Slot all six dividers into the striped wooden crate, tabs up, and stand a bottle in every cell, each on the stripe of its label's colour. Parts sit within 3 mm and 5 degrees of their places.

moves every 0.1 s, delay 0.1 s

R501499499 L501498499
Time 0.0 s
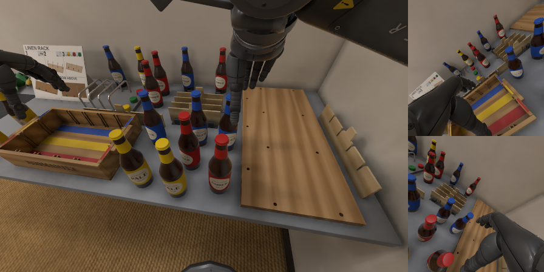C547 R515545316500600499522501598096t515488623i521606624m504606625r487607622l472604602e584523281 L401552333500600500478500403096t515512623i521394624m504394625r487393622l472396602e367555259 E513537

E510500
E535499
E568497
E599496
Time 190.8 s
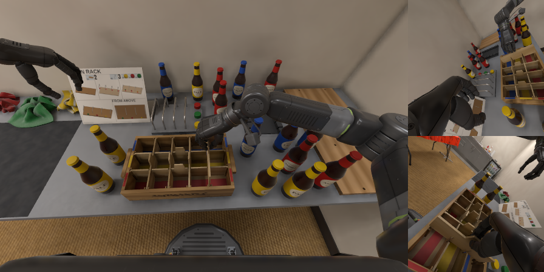C553 R504613325496600505400496495000t516538624i520553625m504554625r488549622l473551609e603569299 L406568341507600505418509443040t515481625i521426625m504426626r487425622l472424610e366548257 E500552

R501497501503500501500
R501499501503500500500
R501500501
R501500500502500500500t500512496i500492497
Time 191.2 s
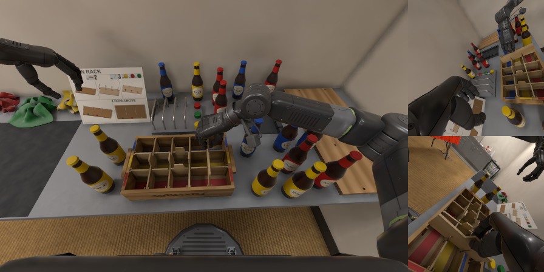C553 R504612325495599509400496495000t516538624i520553625m504554625r488549622l473551609e603569299 L406568342507600505418509443040t515481625i521426625m504426626r487425622l472424610e366548257 E500552

hold
hold
R501499500
hold
hold
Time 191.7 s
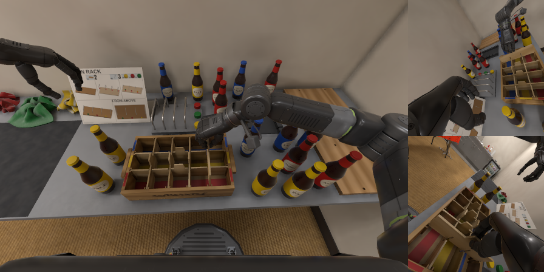C553 R504612326495599511400496495001t515538624i520553625m504554625r488549622l473551609e603569299 L406568342507600505418509443040t515481625i521426625m504426626r487425622l472424610e366548257 E500552

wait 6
R501500499
R501500498501500501500
R501501498502500501500
R502501498
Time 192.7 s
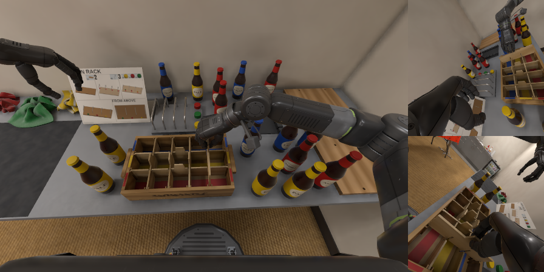C553 R504612326495599511400495495001t515538624i520553625m504554625r488549622l473551609e603569299 L406568342507600505418509443040t515481625i521426625m504426626r487425622l472424610e366548257 E500552

R502501498502499500500
R501501498502499500500
R501501498502500500500
R501501497502500500500
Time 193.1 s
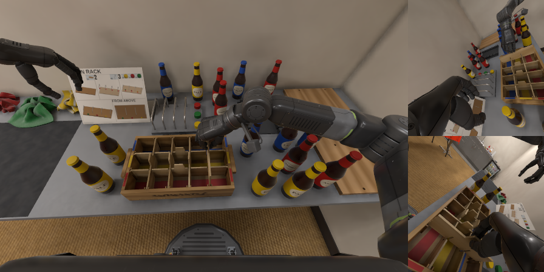C553 R504613325494599513400495494001t515538624i520553625m504554625r488549622l473551609e604570298 L406568342507600505418509443040t515481625i521426625m504426626r487425622l472424610e366548257 E500552

R501502497502500500500
R501502497502500500500
R501502498502500501500
R501502498502500501500
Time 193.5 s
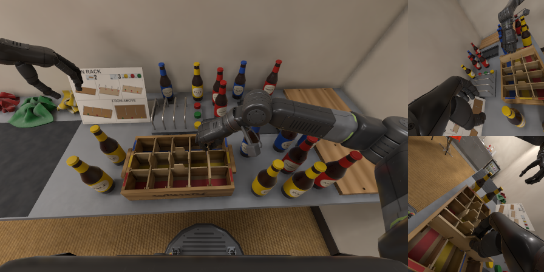C553 R504614324495599516400495494001t515538624i520553625m504554625r488549622l473551609e605570297 L406568342507600505418509443040t515481625i521426625m504426626r487425622l472424610e366548257 E500552

R501502498502500500500
R501502498e501497500
R501501498501500500500t499512496
R501500499
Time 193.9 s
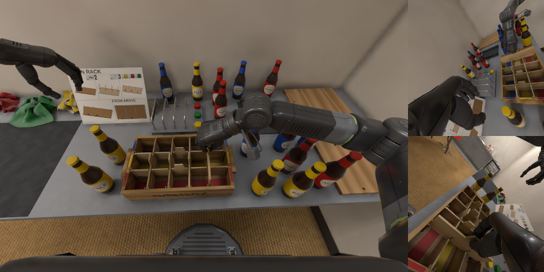C553 R504616324494598518400495494001t515538624i520553625m504554625r488549622l473551609e605571297 L406568342507600505418509443040t515481625i521426625m504426626r487425622l472424610e366548257 E500552

hold
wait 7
R501501499
R501502499501500500500
R501504499
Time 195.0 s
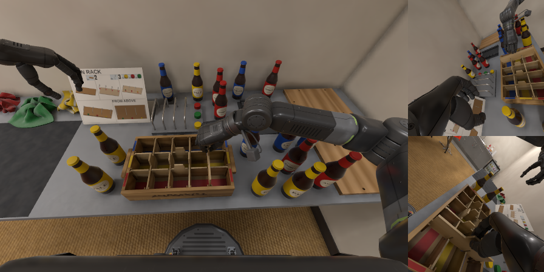C553 R504616324494598519400495494001t515538624i520553625m504554625r488549622l473551609e605570297 L406568342507600505418509443040t515481625i521426625m504426626r487425622l472424610e366548257 E500552

R501505499501500500500
R502507499
R501508499501500500500
R501509499
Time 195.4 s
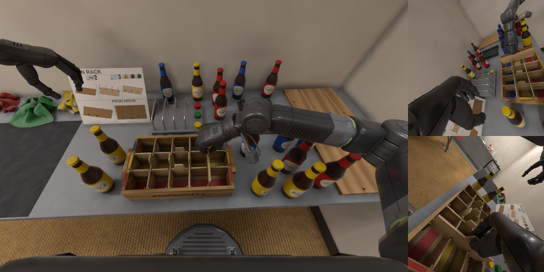C553 R504618324494598520400495494001t515538624i520553625m504554625r488549622l473551609e605572296 L406568342507600505418509443040t515481625i521426625m504426626r487425622l472424610e366548257 E500552

R501510499
R501510500
R501510500
R501509500
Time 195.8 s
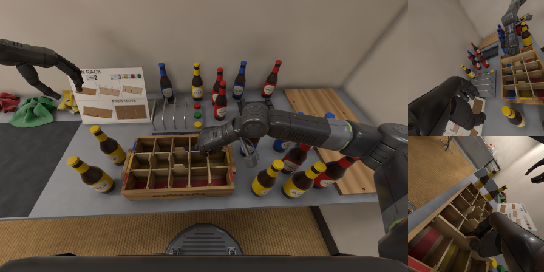C553 R504622324494598520400496494001t515538624i520553625m504554625r488549622l473551609e605574296 L406568342507600505418509443040t515481625i521426625m504426626r487425622l472424610e366548257 E500552

R501509500
R501509500
R501508499
R501506499
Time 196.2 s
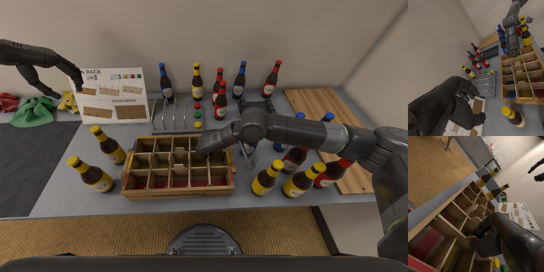C553 R504626324494598520400496494001t515538624i520553625m504554625r488549622l473551609e605576295 L406568342507600505418509443040t515481625i521426625m504426626r487425622l472424610e366548257 E500552

R501504500
R501504500
R501504500
R501504500
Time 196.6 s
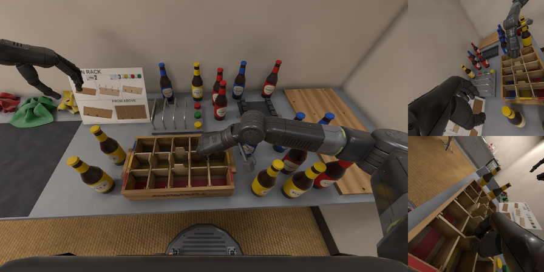C553 R504629324494598520400495494001t515538624i520553625m504554625r488549622l473551609e605577295 L406568342507600505418509443040t515481625i521426625m504426626r487425622l472424610e366548257 E500552

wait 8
R501500500t499509497i500495498m500498499
Rt500503499i500498499m500499499
Rt500499500i500501500m500501500r500501500l500501500
Rt500499500i500501500m500501500r500502500l500502500
Rt500498500i500502500m500502500r500503500l500503500
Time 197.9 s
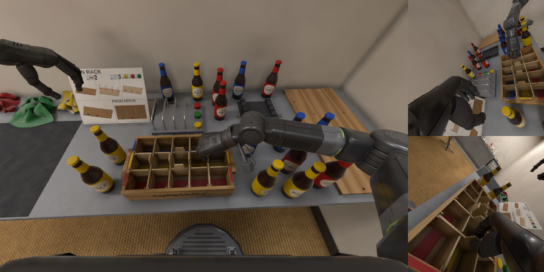C553 R504629324494598520400495494002t515537624i520554625m504555625r488549622l473551609e605577295 L406568342507600505418509443040t515481625i521426625m504426626r487425622l472424610e366548257 E500552

Rt500498500i500502500m500503500r500503500l500503500
R501499499t500494500i500507500m500506500r500507500l500506500
Rt500494500i500508500m500507500r500512500l500509500
Rr500510500l500508500
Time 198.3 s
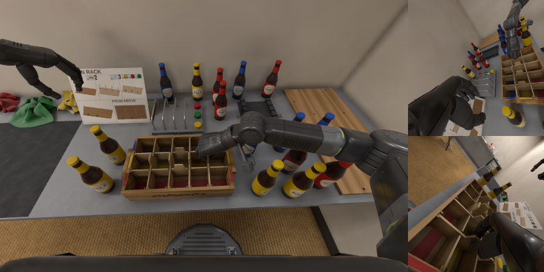C553 R504630324494598520400496494007t515535624i520556625m504557625r488552622l473554609e605577295 L406568342507600505418509443040t515481625i521426625m504426626r487425622l472424610e366548257 E500552

Rm500503501r500508500l500507500
Rl500506500
Ri501501500m500501500
Rl500502500
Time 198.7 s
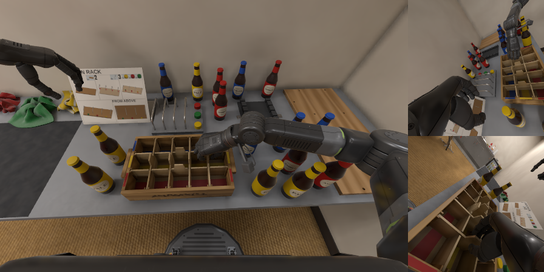C553 R504630324494598520400496494019t515530624i520564625m504564625r488564622l473565609e605577295 L406568342507600505418509443040t515481625i521426625m504426626r487425622l472424610e366548257 E500552

hold
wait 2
R501493499
R501487499
R501479500
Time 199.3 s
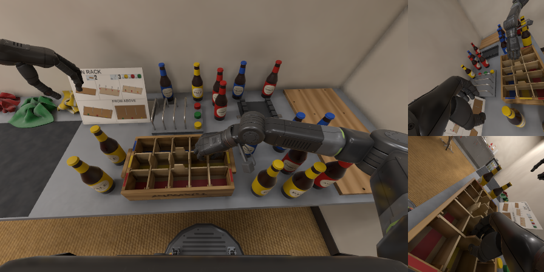C553 R504629324494598520400496494020t515530624i521564625m504564625r488565622l473567609e605577295 L406568342507600505418509443040t515481625i521426625m504426626r487425622l472424610e366548257 E500552

R501474500t500498500i500501500m500501500r500501500l500501500
R503468501498502500500
R505463502496506500500t500497500i500502500m500503500r500503500l500503500
R507457505492510499500t500497500i500503500m500503500r500503500l500503500e502475507
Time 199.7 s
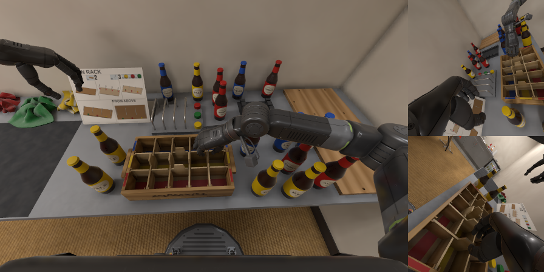C553 R505620324494598520400495495022t515528624i521565625m504565625r488566622l473567609e605573296 L406568342507600505418509443040t515481625i521426625m504426626r487425622l472424610e366548257 E500552

R509453507490513498500
R514455509489514497500t500496500i500504500m500504500r500504500l500504500
R519458510489515498500t500498500i500502500m500503500r500502500l500502500
R524466511492516499500t500496500i500504500m500504500r500504500l500504500
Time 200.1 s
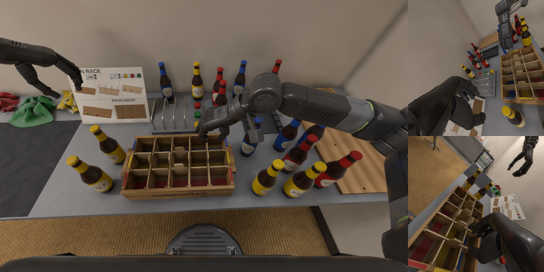C553 R508602326499600508401498511028t515525624i521568625m504568625r488569622l473571609e606562298 L406568341507600505418509443040t515481625i521426625m504426626r487425622l472424610e366548257 E500552

R529473512496517499500t500498500i500502500r500502500l500502500
R534480514499518500500t500497500i500503500m500503500r500503500l500503500
R538484515500518500500l500502500
R541486516500518500500t500497500i500503500m500502500r500502500l500503500
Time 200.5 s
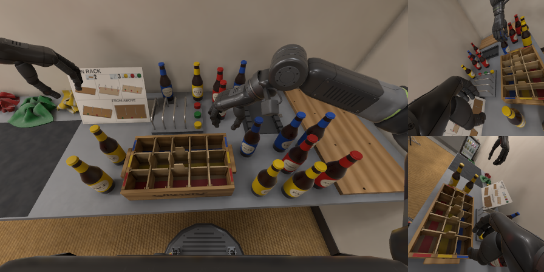C553 R517592330501600501405501531035t515522624i521572625m504572625r488572622l473574609e612556294 L406568341507600505418509443040t515481625i521426625m504426626r487425622l472424610e366548257 E500552

R543488516500519500500m500502500r500502500e521490477
R544489516500519500500t501497500i500502500m500502500r500502500l500502500
R543490516500518500500i500502500m500502500r500502500l500502500
R537496514500516500500
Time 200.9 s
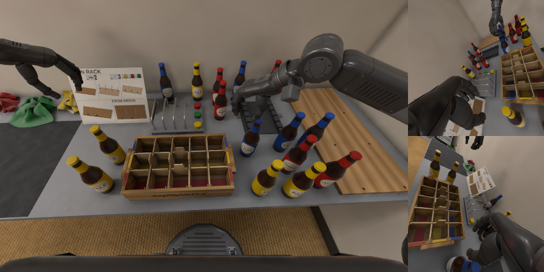C553 R535586338500600500418500557041t515519624i521575625m504575625r487575622l472577609e620554285 L406568342507600505418509443040t515481625i521426625m504426626r487425622l472424610e366548257 E500552

R529503510500513500500t500499500
R518514506500508499500
R509521503
R503521500
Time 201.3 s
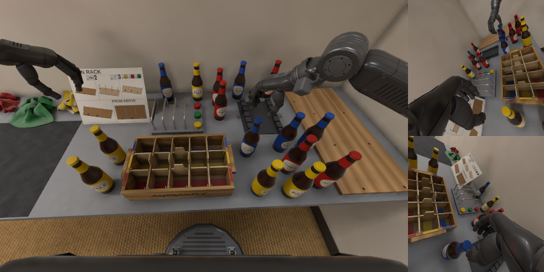C553 R546587342501600500429500571043t515518624i521576625m504576625r487576622l472579609e625554279 L406568342507600505418509443040t515481625i521426625m504426626r487425622l472424610e366548257 E500552

R501515499
R501507499
R500502499
hold
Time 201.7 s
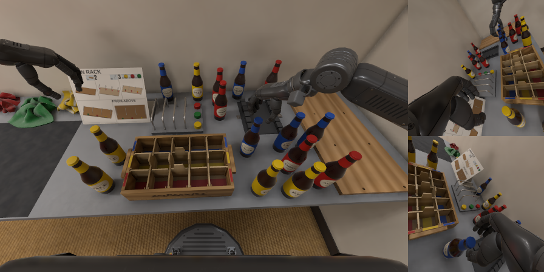C553 R547594342501600500429501571044t515518624i521576625m504576625r487576622l472579609e625556278 L406568342507600505418509443040t515481625i521426625m504426626r487425622l472424610e366548257 E500552

hold
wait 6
R501502500
R501505500
R502509501
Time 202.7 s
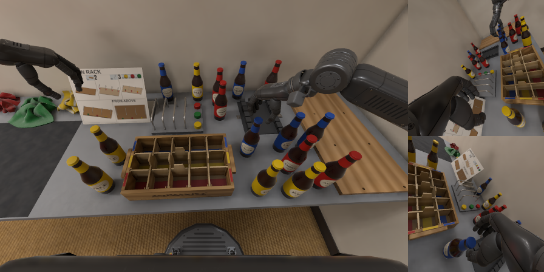C553 R547594342501600500429501571044t515518624i521576625m504576625r487576622l472579609e625556278 L406568342507600505418509443040t515481625i521426625m504426626r487425622l472424610e366548257 E500552

R502512501
R502513501
R502513500
R502510500
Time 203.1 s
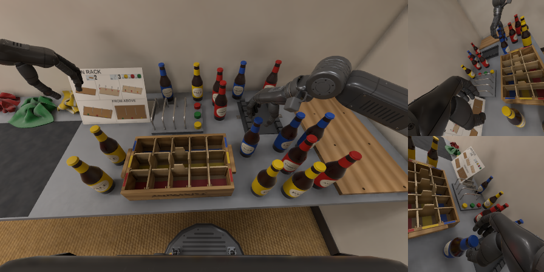C553 R547598343501600500429501571044t515518624i521576625m504576625r487576622l472579609e625558278 L406568342507600505418509443040t515481625i521426625m504426626r487425622l472424610e366548257 E500552

R502507500
R501503500
hold
hold
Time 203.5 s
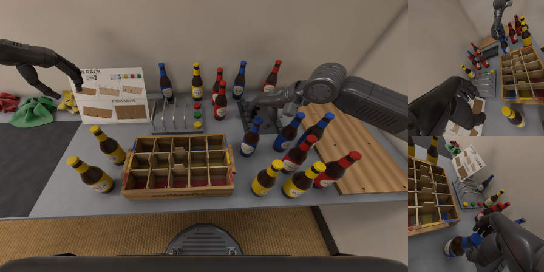C553 R548602343501600500429501571044t515518624i521576625m504576625r487576622l472579609e625559277 L406568342507600505418509443040t515481625i521426625m504426626r487425622l472424610e366548257 E500552

hold
R500500499t500501500i500499500m500499500r500496500l500496500
Rt500507499i499496500r500494500l500494500
Rt500502500i500498500m500498500r500498500l500499500
Rt500507500i500493500m500493500r500495500l500496500
Rt500510500i500489500m500489500r500494500l500495500
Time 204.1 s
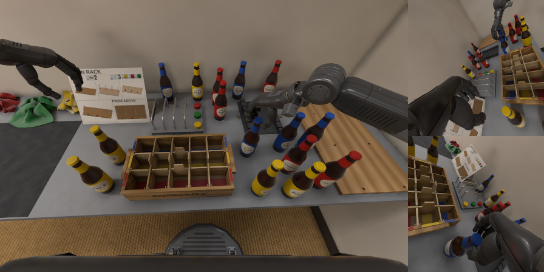C553 R548602343501600500429501571038t515522624i521573625m504575625r487572622l472574609e625559278 L406568342507600505418509443040t515481625i521426625m504426626r487425622l472424610e366548257 E500552

Rt500508500i500492500m500492500r500496500l500493500
Rt501511497i500494498m500498499r500495500l500494500
Rt502520493i499490496m500496498r500495500l500494500
Rt502524491i499487496m500495498
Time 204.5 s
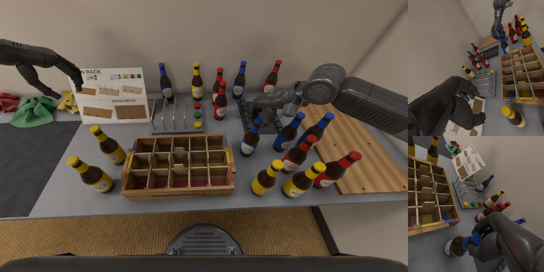C553 R548602343501600500429501571022t515529624i521565625m504566625r487567622l472568610e625559278 L406568342507600505418509443040t515481625i521426625m504426626r487425622l472424610e366548257 E500552

Rt502521493m500493498
Ri499486496
Rt502522492i499484495m501492498r500498500l500499500
Rt503523492m501492498l500498500
Rt503524491i500483495m501491497r500498500
hold
Rt502523491i499484495
Rt502522492i499485495m500492497
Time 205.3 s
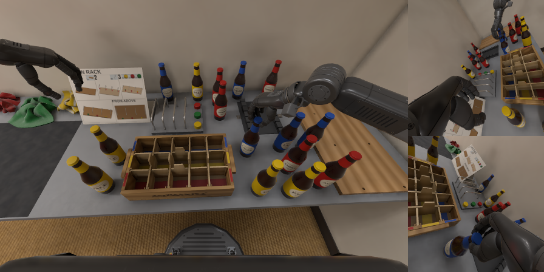C553 R548602343501600500429501571018t515532624i522565625m504565625r488560622l472562609e625559277 L406568342507600505418509443040t515481625i521426625m504426626r487425622l472424610e366548257 E500552

Rt502520493i499487495m500493497
Rt502519494i499487496m500493498
Rt502518494i499488496m500494498
hold
Rt502517495
R501498500
R501495500
R500489500t501517494i499489497
R500481499e501491501
R500473499t501516495
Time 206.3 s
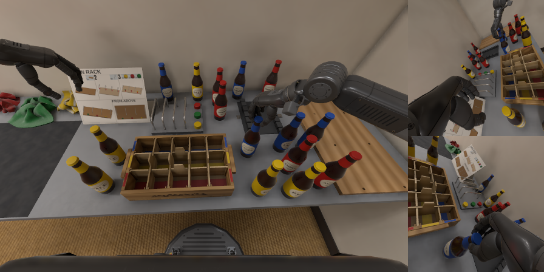C553 R548601343501600500429501571019t515532624i521565625m504566625r488560622l472562609e625559277 L406568341507600505418509443040t515481625i521426625m504426626r487425622l472424610e366548257 E500552

R501464498t501514496
R501459499
R501459499i499490497
R500460499t501514495m501495498
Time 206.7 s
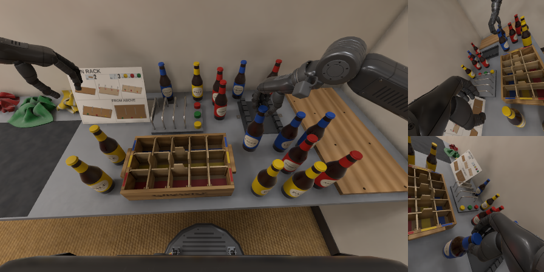C553 R548587343501600500429501571019t515531624i521564625m504565625r488560622l472562609e625554278 L406567341507600505418509443040t515481625i521426625m504426626r487425622l472424610e366548257 E500552

R497461498t501513496i499491497
R490463498500499500500e492483511
R478468498500498500500
R467475498500497500500t501514495i500490497
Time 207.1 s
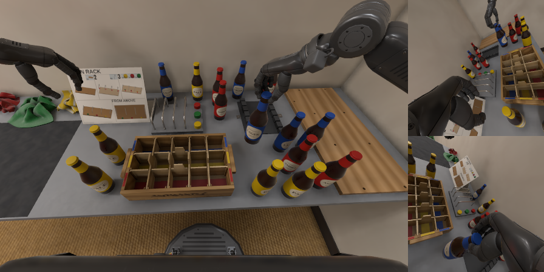C553 R545574343501600500429501570019t515531624i521565625m504565625r488560622l472562609e623549281 L406568342507600505418509443040t515481625i521426625m504426626r487425622l472424610e366548257 E500552

R458486497500497500500
R454492497500497500500t501515495
R453495496500496500500t501516495i499489497m500494498
R454495496501496501500t501517494e470492526
